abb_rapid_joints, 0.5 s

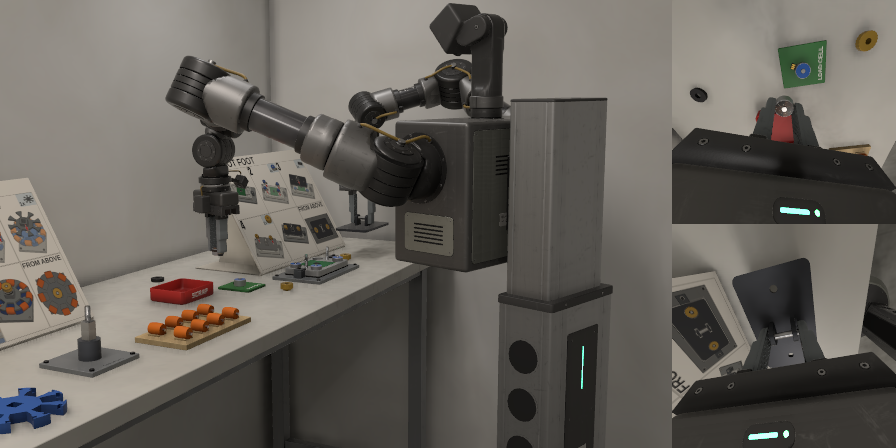R joints 118 18 -123 88 -68 27 48, 581 -194 97, -1 0 -100, -94 -33 1, 37. L joints 120 36 -122 101 -72 21 59, 535 302 96, 0 0 -100, -100 4 0, 24. Torso joints 649. Base. Camera -976 1394 430, 71 -68 -15, -69 -72 -1
T_ROB_R: MoveAbsJ [117.5,18.0,-122.7,87.5,-67.7,27.4,48.0], vmax, fine, tool0;
T_ROB_R: g_MoveTo 37.3;
T_ROB_L: MoveAbsJ [120.0,35.5,-121.9,100.8,-72.2,21.4,59.3], vmax, fine, tool0;
T_ROB_L: g_MoveTo 23.8;
Set_torso [648.8];
Set_base [0.0,0.0,0.0];

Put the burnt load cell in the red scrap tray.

T_ROB_R: MoveAbsJ [117.6,18.1,-122.7,87.5,-67.7,27.5,47.9], vmax, fine, tool0;
T_ROB_R: g_MoveTo 0.3;
T_ROB_L: MoveAbsJ [119.2,43.7,-126.0,97.0,-72.9,18.9,63.6], vmax, fine, tool0;
T_ROB_L: g_MoveTo 0.2;
